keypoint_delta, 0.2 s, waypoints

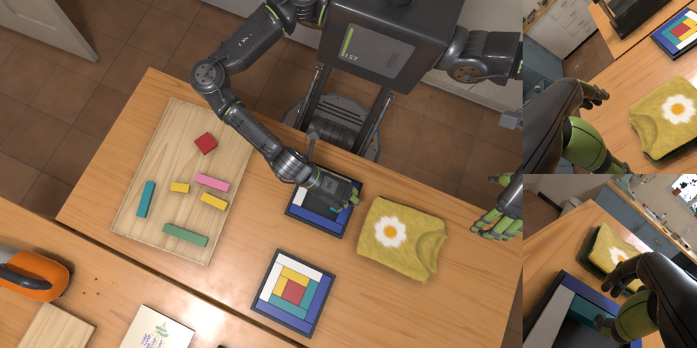R 212 962 197, 29 95 -11, 87 -31 -39, 30, tips 15 25 124, 24 71 125, 6 71 126, -10 41 66, -21 39 60. L 456 723 132, 0 100 0, 41 0 91, 96, tips 15 12 123, 21 -106 124, 4 -106 125, -13 -107 122, -28 -104 102. Base. Camera 1014, -1 96 26, 100 1 0

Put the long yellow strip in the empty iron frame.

R484483501494502504498500492t500498500i500499500m500500500r500500500l500500500 L500499500500501500500501500 B500500500
